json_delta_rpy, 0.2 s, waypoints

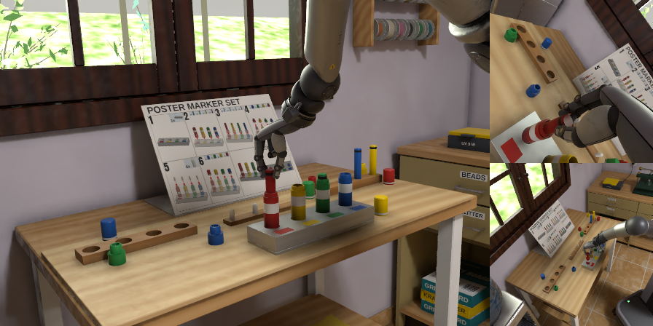R 410 -357 155, 5 1 -100, 76 -65 3, 11, tips 12 26 105, 21 48 106, 5 50 105, -8 36 47. Base. Camera 444 533 365, 2 -98 -21, -100 -1 -4

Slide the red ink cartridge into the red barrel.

{"arm": {"position": {"x": 1.0, "y": 0.4, "z": -6.8}, "grip": 0.00, "thumb": {"thumb_x": 3.8, "thumb_y": 17.6, "thumb_z": -5.9}, "index": {"index_x": -3.5, "index_y": -12.1, "index_z": -4.5}, "middle": {"middle_x": 0.4, "middle_y": -6.1, "middle_z": -3.2}, "ring": {"ring_x": 0.0, "ring_y": -0.7, "ring_z": -0.2}}, "base": {"forward": 0.1, "left": 0.1, "turn_left": 0.0}}
